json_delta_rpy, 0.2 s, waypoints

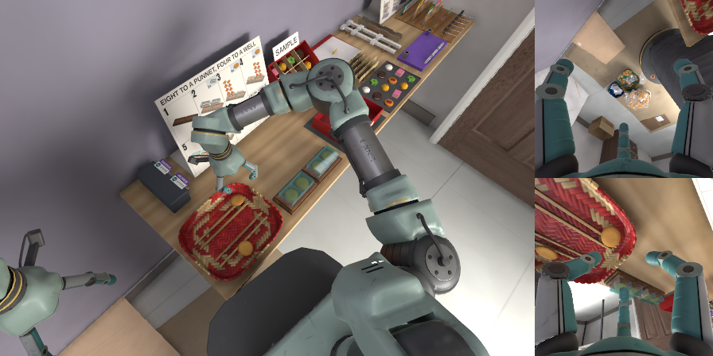R 507 -153 121, -6 -22 -97, 34 -92 19, 72, tips 0 -44 147, 38 22 146, -38 22 146. L 378 303 294, 0 0 -100, 0 -100 0, 142, tips 0 82 147, 71 -41 147, -71 -41 147. Base. Camera 109 100 873, 38 -37 -85, -63 -77 5

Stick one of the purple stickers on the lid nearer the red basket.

{"right": {"position": {"x": 15.3, "y": 19.4, "z": 0.9}, "rotation": {"roll": -1.8, "pitch": 2.1, "yaw": 12.2}, "grip": 0.51, "thumb": {"thumb_x": 0.0, "thumb_y": 0.0, "thumb_z": 0.1}, "index": {"index_x": 0.3, "index_y": 0.9, "index_z": 0.3}, "middle": {"middle_x": 0.5, "middle_y": -0.2, "middle_z": 0.2}}, "left": {"position": {"x": 0.1, "y": 0.7, "z": -0.3}, "rotation": {"roll": 0.0, "pitch": -0.1, "yaw": 0.0}}, "base": {"forward": 0.0, "left": -0.1, "turn_left": 0.0}}
